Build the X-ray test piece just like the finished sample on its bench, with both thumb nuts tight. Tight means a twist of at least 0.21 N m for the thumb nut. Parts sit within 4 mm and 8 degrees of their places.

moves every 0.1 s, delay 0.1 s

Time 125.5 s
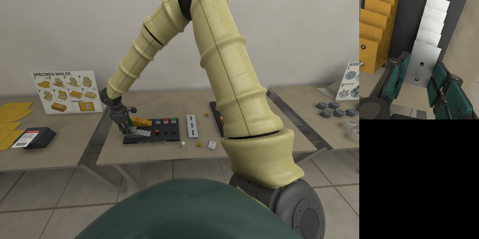C547 R426638363500600500505500400040e515500362 E472547

hold
hold
R500507500
R500514500
R500515500
R500511500500500500514
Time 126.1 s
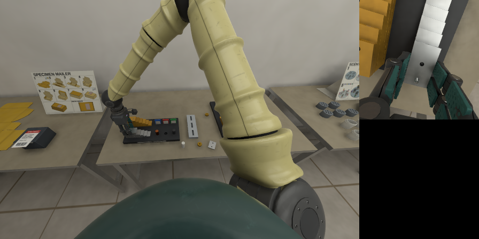C547 R426642363500600500505500400040e513501362 E472547

R500505499500500500511
R500501499
hold
R500499500
R500490500e506497500
R500479500e512491499
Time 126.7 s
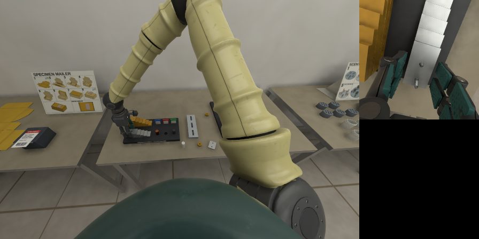C547 R426644363500600500505500400051e512502363 E472547

R500465501e518484495
R500457500e521481492
R500463499e518484493
R500476499e511490496
R499489500
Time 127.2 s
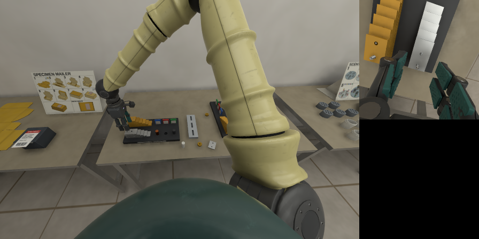C547 R426627363500600500505500400051e520495360 E472547

hold
R500500500
hold
B499500500
B491500499
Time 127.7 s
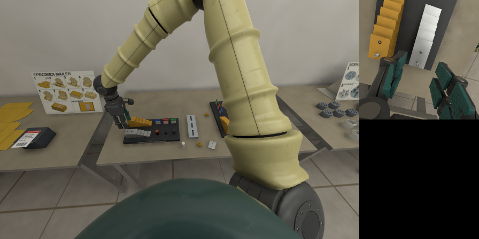C547 R426625363500600500505500400051e522494360 E472547

B477500498
B462500496
B452500495
B447500495
B448500495
